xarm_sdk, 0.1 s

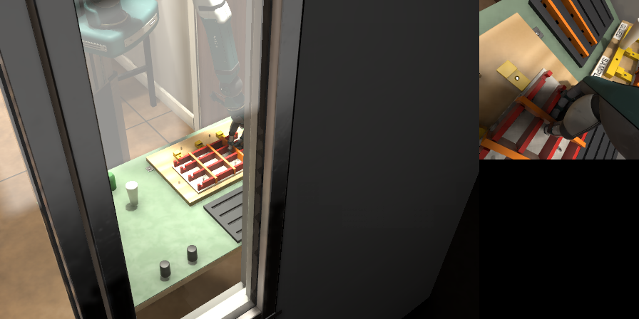R 524 -25 27, -11 -51 -85, 56 68 -48, 6, tips 15 26 126, 21 45 118, 4 49 120. Base. Camera 1104 -1374 1257, -29 69 -66, 92 39 1
arm.set_servo_cartesian([524.2, -24.6, 26.8, -150.7, 12.4, 147.4])
arm.set_gripper_position(55)
arm.move_thumb(14.7, 25.5, 126.1)
arm.move_index(21.4, 44.9, 117.7)
arm.move_middle(4.4, 48.7, 120.2)
base.move(0.0, 0.0, 0.0)

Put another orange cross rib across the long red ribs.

arm.set_servo_cartesian([524.0, -24.7, 26.0, -150.7, 12.4, 147.5])
arm.set_gripper_position(97)
arm.move_thumb(20.9, 22.1, 126.1)
arm.move_index(21.9, 46.8, 119.1)
arm.move_middle(4.5, 50.2, 121.2)
